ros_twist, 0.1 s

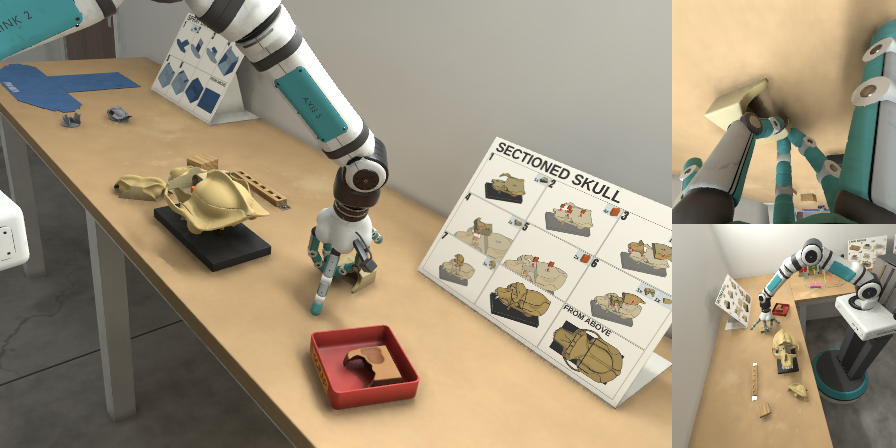R 649 -190 905, 15 28 -95, -24 94 24, 9, tips 0 -14 147, 115 -36 128, 7 10 147, -7 9 147, -112 -36 130. Base. Camera -46 -749 1461, 69 56 -46, 67 -74 11

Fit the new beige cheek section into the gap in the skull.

twist: {linear: {x: 0.000, y: 0.000, z: 0.000}, angular: {x: 0.00, y: 0.00, z: 0.00}}
gripper: {position: 0.006}
thumb: {thumb_x: 0.000, thumb_y: 0.034, thumb_z: -0.032}
index: {index_x: -0.019, index_y: 0.002, index_z: 0.018}
middle: {middle_x: -0.016, middle_y: -0.023, middle_z: -0.027}
ring: {ring_x: 0.017, ring_y: -0.023, ring_z: -0.027}
little: {little_x: 0.014, little_y: 0.004, little_z: 0.013}
cmd_vel: {linear: {x: 0.000, y: 0.000}, angular: {z: 0.00}}
